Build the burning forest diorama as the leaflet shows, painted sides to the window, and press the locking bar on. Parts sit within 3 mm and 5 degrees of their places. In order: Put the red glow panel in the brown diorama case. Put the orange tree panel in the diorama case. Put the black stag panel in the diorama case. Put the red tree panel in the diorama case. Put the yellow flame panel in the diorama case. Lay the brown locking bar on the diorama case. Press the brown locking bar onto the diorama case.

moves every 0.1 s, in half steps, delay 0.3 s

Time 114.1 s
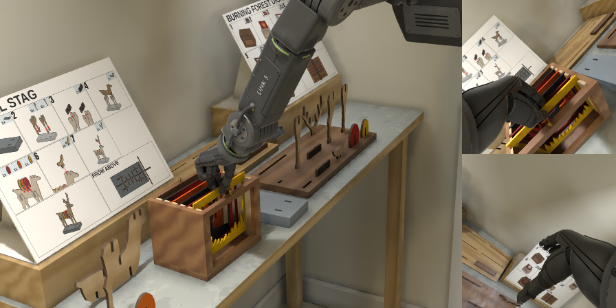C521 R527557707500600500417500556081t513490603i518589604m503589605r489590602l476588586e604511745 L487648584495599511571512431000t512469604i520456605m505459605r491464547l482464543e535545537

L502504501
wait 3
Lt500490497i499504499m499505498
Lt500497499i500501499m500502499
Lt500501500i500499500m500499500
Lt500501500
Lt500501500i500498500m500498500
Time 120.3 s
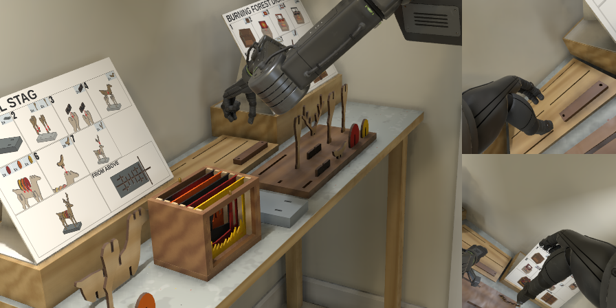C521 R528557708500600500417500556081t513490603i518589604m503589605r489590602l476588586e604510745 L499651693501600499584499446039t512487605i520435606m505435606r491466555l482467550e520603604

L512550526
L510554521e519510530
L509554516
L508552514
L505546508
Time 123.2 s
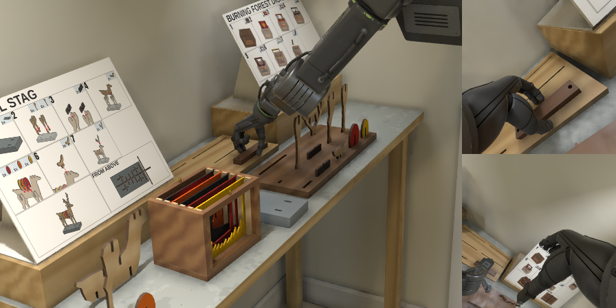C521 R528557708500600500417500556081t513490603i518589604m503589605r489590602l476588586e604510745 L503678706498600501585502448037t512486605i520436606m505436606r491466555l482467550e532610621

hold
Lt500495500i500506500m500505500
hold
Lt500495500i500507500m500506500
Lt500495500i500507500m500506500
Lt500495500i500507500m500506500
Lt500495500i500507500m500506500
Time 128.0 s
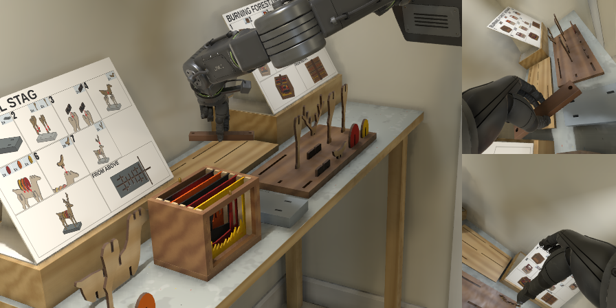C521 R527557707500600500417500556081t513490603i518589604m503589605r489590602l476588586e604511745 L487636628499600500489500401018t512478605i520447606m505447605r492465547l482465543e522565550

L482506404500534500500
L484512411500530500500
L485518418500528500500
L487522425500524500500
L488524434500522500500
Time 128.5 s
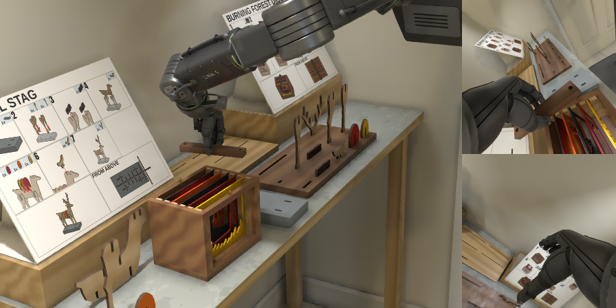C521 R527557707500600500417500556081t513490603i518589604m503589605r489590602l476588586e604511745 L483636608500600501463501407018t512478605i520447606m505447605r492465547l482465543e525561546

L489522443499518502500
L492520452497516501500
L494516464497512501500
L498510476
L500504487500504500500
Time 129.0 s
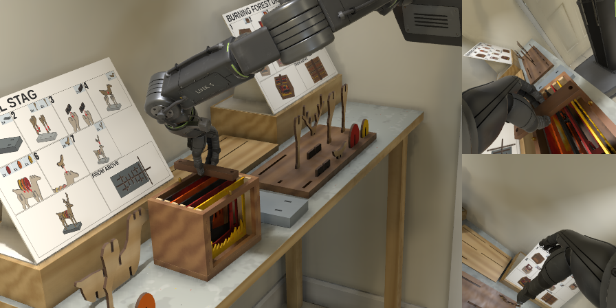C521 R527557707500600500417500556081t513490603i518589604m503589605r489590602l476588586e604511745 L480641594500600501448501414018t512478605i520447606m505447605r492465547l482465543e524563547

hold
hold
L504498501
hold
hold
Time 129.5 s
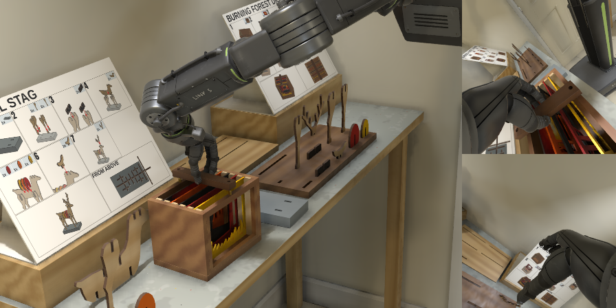C521 R527557707500600500417500556081t513490603i518589604m503589605r489590602l476588586e604511745 L479643590500600501445501417018t512478605i520447606m505447605r492465547l482465543e524564547

hold
L506498502
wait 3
L503500499498498499500
L501502498
L501504498
L503504499
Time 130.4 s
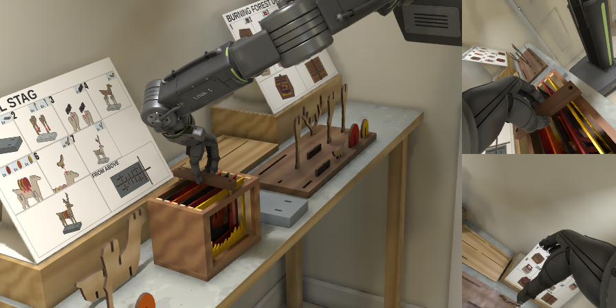C521 R527557707500600500417500556081t513490603i518589604m503589605r489590602l476588586e604511745 L480643590500600501445501417018t512478605i520447606m505447605r492465547l482465543e524564547

L504504500
L504504501
hold
hold
hold
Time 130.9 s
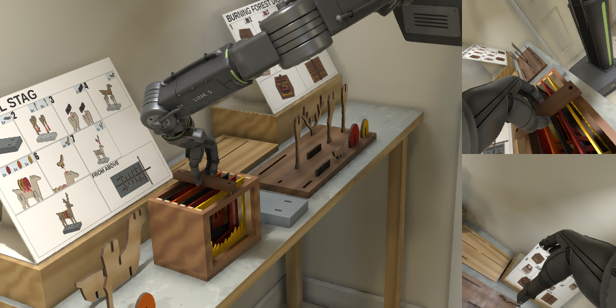C521 R527557707500600500417500556081t513490603i518589604m503589605r489590602l476588586e604511745 L480644589501600500445500416018t512478605i520447606m505447605r492465547l482465543e524565548

hold
L503500499
hold
L503502499
L504502501
L504502501
L502504501
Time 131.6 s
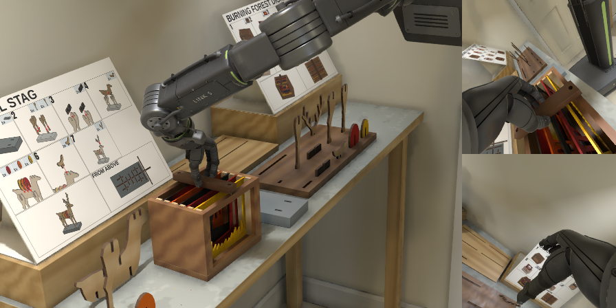C521 R527557707500600500417500556081t513490603i518589604m503589605r489590602l476588586e604511745 L480645590501600500445500416018t512478605i520447606m505447605r492465547l482465543e524565548

hold
L503502499
hold
L504500501
hold
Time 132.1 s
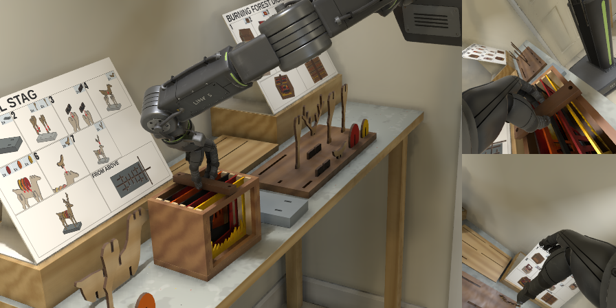C521 R527557707500600500417500556081t513490603i518589604m503589605r489590602l476588586e604511745 L479646590501600500445500416018t512478605i520447606m505447605r492465547l482465543e523566548

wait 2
L503500499
L503502499e493498506
L503504499
L503504499
L503506499
L503506499t501480494i499510497r500499500
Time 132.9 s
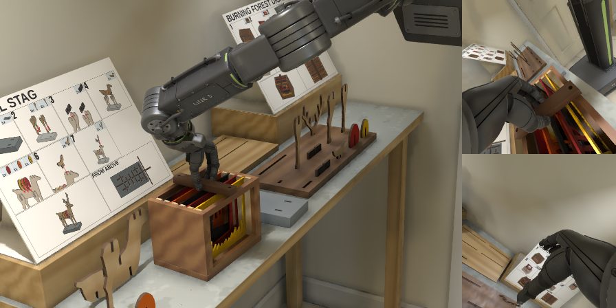C521 R527557707500600500417500556081t513490603i518589604m503589605r489590602l476588586e604511745 L479646590501600500445500416018t512478605i520447606m505447605r492465547l482465543e523566548

L503506499
L503506499
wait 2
L503504499
L503502499t501485496i499508498m500505498
L503500499t500495499i500503499m500502499
Lt500501500i500499500m500499500
Lt500501500m500499500
Lt500502500i499499500m500499500
Lt500502500i500498500m500498500
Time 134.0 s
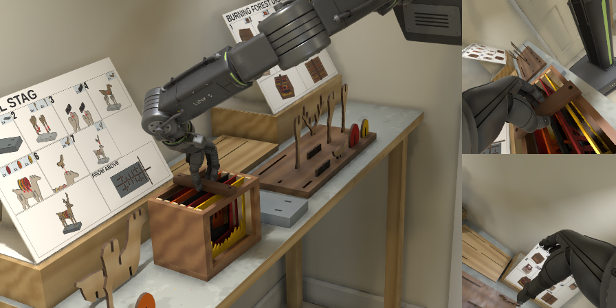C521 R527557708500600500417500556081t513490603i518589604m503589605r489590602l476588586e604510745 L479647590501600500445500416020t512479605i521447606m505446605r492464547l482465543e523565549

Lt500506500i500493500m500494500r500501501l500500501
Lt501506500i500492499r500500503
Lt501505500i499495499r500501504l500502504
Lt501501500r500501502l500501503
Lt500498500i500501500r500502503l501501505
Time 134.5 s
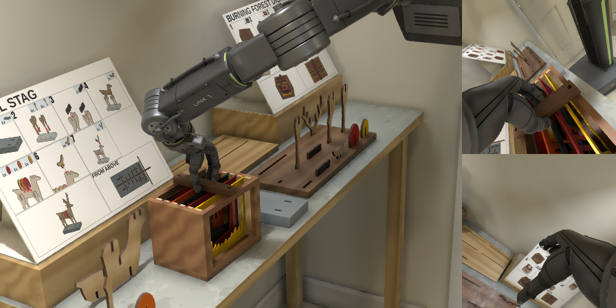C521 R527557707500600500417500556081t513490603i518589604m503589605r489590602l476588586e604510745 L479647589501600500445500416029t512483605i521441606m505441605r492464548l482465543e523565549

L504492501t500497500r500501503
L504484501r500501503l501501502
L499474504500498500500l500500501
L493468508500496500500r500500502l500500501
L477468517500490500500l500500501
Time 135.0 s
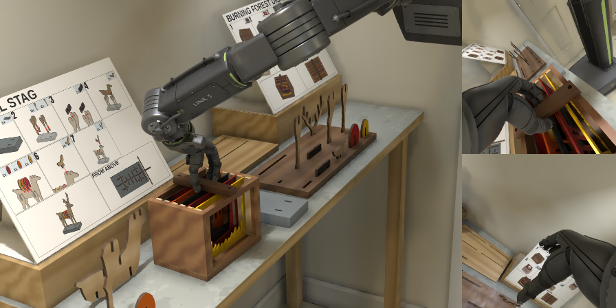C521 R527557707500600500417500556081t513490603i518589604m503589605r489590602l476588586e604510745 L479647589501600500445500416032t513484605i520439605m505438605r492466553l482467549e523565549

L462472527500486500500
L452480533500482500500
L451488535500482500500
L459494530500486500500
L471496521499490502500
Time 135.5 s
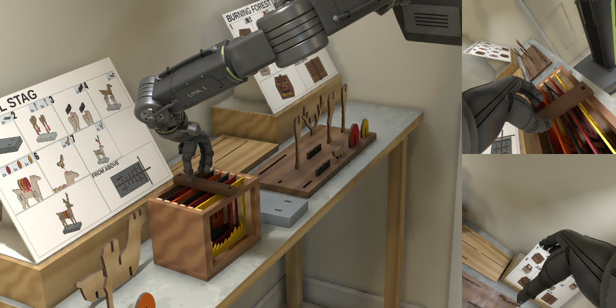C521 R528556707500600500417500556081t513490603i518589604m503589605r489590602l476588586e604510745 L475641592501600500450500413032t513483605i520439605m505438605r492466555l482467550e522565549

L485498512
hold
L501498503
hold
hold
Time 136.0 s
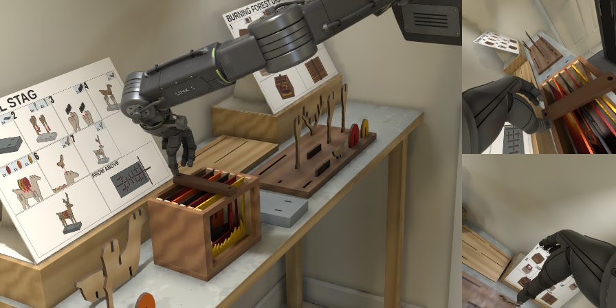C521 R527557707500600500417500556081t513490603i518589604m503589605r489590602l476588586e604510745 L468640597501600500457500410032t513483605i520439605m505438605r492466555l482467550e519568554

Li500499500
Lt513495500i500491501m500496501r500500501
Lt534478494i501473497m500485503r499500514l500501505
Lt543460481i502454486m500456497r497477541l497493525
Lt530448467i502456480m499442483r494434539l488462537
Lt501448462m499457483r495418513l483436519
Lt490466474i500489491m499480487l485441498
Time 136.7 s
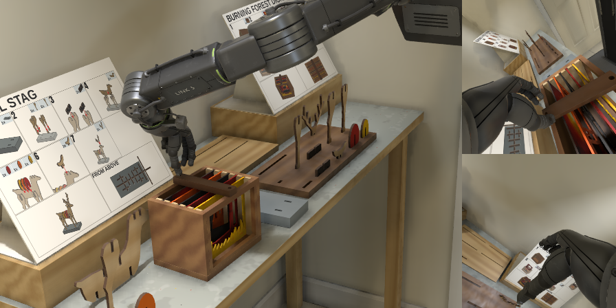C521 R527557707500600500417500556081t513490603i518589604m503589605r489590602l476588586e604510745 L468640597500600500457500410033t520481605i520433606m505436606r492466556l482467550e519568554

Lt493485488i500494494m499492492r499474486l494471490
Lt497498499i497505505m499502501r500493494l498492494
Lt498512508i492530519m499536515r500516510l500504503
Lt490524512i492559523m500575503r503556511l506530510
Lt480534507i496565513m502578471r505578484l514558495
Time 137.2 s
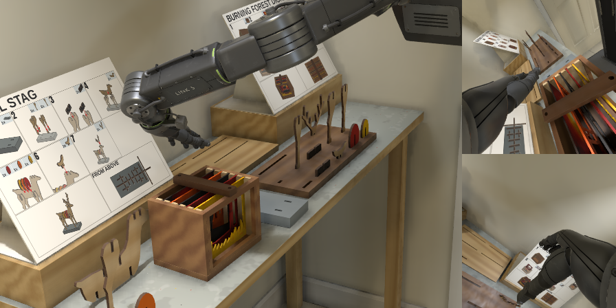C521 R527557707500600500417500556081t513490603i518589604m503589605r489590602l476588586e604510745 L468640597500600500457500410022t550415563i522384585m504376591r486385588l465404578e519568554

Lt473535497i499545502m502549461r505560461l515556471
Lt480525494i500520498r503527461l505533464
Lt489514495i500506498r501505481l504508479
Lt494506497i500503499m500501495l503500494
Lt498502499i500503499r500500496l501499497
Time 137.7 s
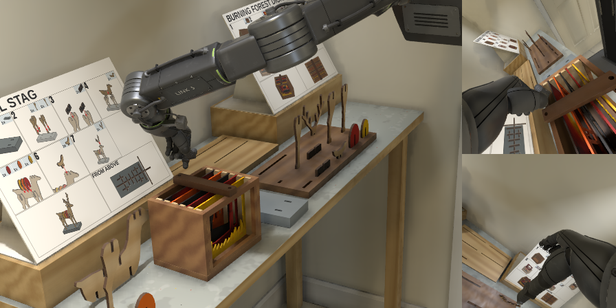C521 R527557707500600500417500556081t513490603i518589604m503589605r489590602l476588586e604510745 L468640597500600500457500410000t531447573i514451607m505461574r491462577l477460574e519568554

L500502496t499501499i500501500
L498506493t499501499
L499510491i500501500
L501512492t499500499i500501500
L501512496
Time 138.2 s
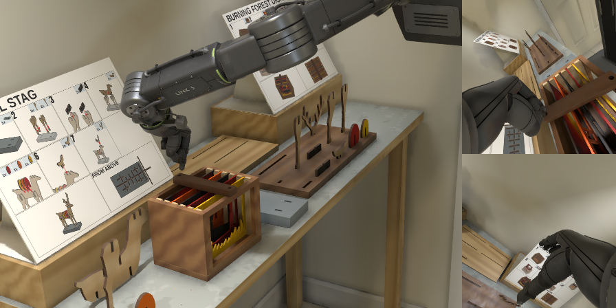C521 R527557707500600500417500556081t513490603i518589604m503589605r489590602l476588586e604510745 L468640597500600500457500410000t519462569i514459605m505464563r492466557l481468551e519568554

L503510499
L503508499
L503508499
L502508501
L502510501
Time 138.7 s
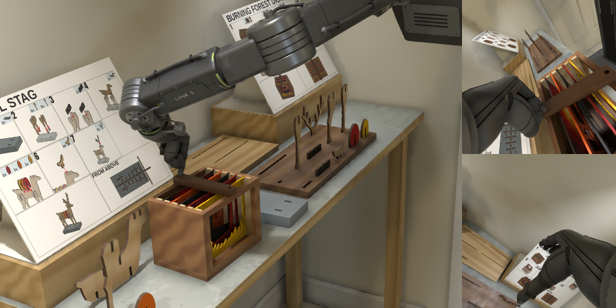C521 R527557707500600500417500556081t513490603i518589604m503589605r489590602l476588586e604510745 L467643596501600500457500410000t518463567i514460605m505464563r492466556l481467550e518570556

L502512501500500500500
L503514499
L501516498
L501516496i499497501
Li499496501
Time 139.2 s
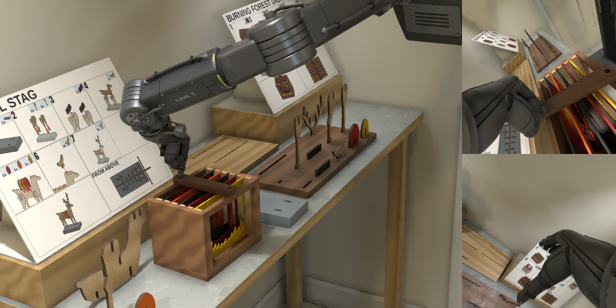C521 R528556708500600500417500556081t513490603i518589604m503589605r489590602l476588586e604510745 L467644596500600500457500410000t518463567i515462604m505464563r492466556l481467550e518571556

Li499495502
Li499494502
hold
Li499494502
Li499493502
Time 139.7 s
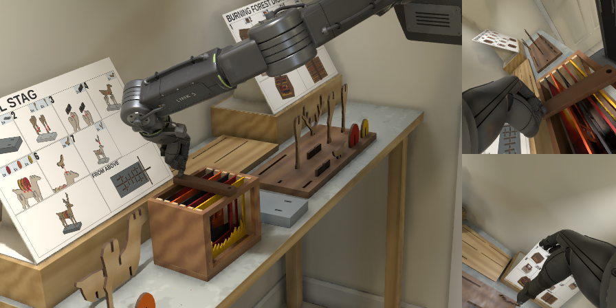C521 R528557708500600500417500556081t513490603i518589604m503589605r489590602l476588586e604510745 L467644596500600500457500409000t518463567i515463603m505464563r492466556l481467550e518571557

L501518496
hold
L501520498i499491503
L501522498i498490503
L503524499
hold
Li498488504
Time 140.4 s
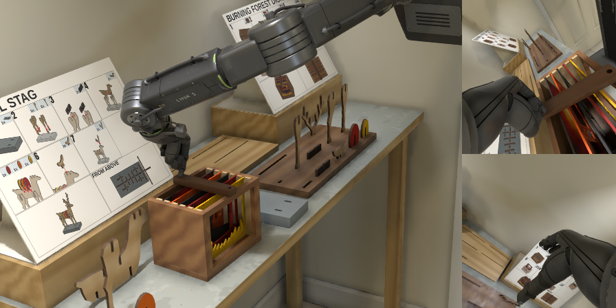C521 R528556708500600500417500556081t513490603i518589604m503589605r489590602l476588586e604510745 L467644597500600500458500409000t518463567i515463603m505464563r492466556l481467550e518571557

Li498491503
Li498488504
Li498492504
Li498489505
Li499493503
Li499493503
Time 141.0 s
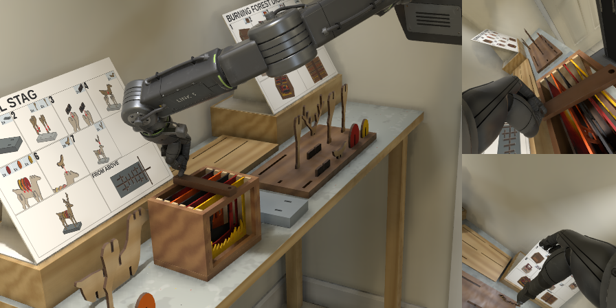C521 R528557708500600500417500556081t513490603i518589604m503589605r489590602l476588586e604511745 L467644597500600500457500410000t518463567i516464601m505464563r492466556l481467550e518571557

L501518492
L501510492
L501504492i499494502
L502498494
L501492496
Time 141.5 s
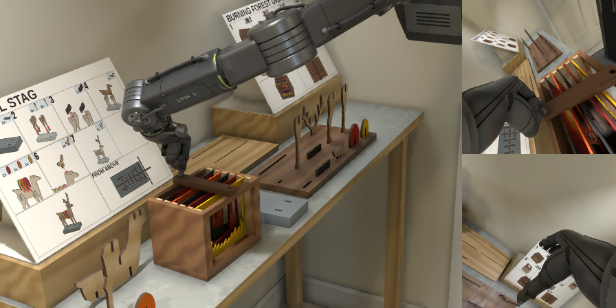C521 R528557708500600500417500556081t513490603i518589604m503589605r489590602l476588586e604511745 L467644597500600500457500410000t518463567i516466602m505464563r492466556l481467550e518571557

L503486497i499495502
L510480495i500500501
L521478490i500500501
L538482478
L555488467
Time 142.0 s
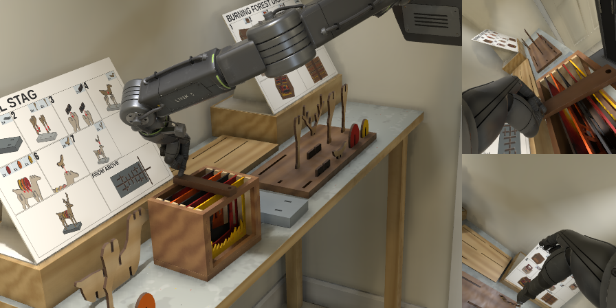C521 R527557707500600500417500556081t513490603i518589604m503589605r489590602l476588586e604510745 L467644596501600500457500410000t518463567i515461603m505464563r492466556l481467550e518570556

L573494452
L584498446
L586500444
L581504449
L566508460
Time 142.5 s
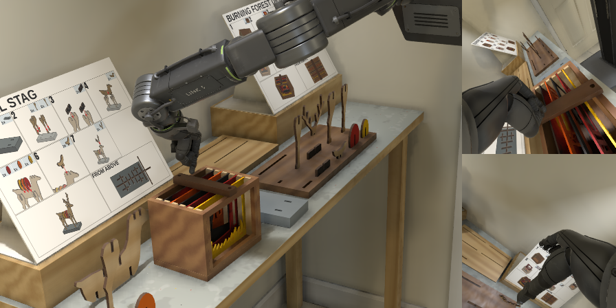C521 R527556707500600500417500556081t513490603i518589604m503589605r489590602l476588586e604510745 L474641591500600500457500410000t518463567i515460605m505464563r492466556l481467550e523564548

L549510471
L530512483
L515510493
L508508496
hold
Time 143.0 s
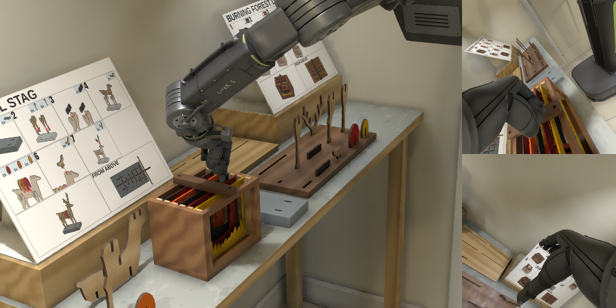C521 R528556707500600500417500556081t513490603i518589604m503589605r489590602l476588586e604510745 L489642582500600500457500410000t518463567i515460605m505464563r492466555l481467550e530553541

hold
hold
L502500501
L504502501
L503504503
L505508504
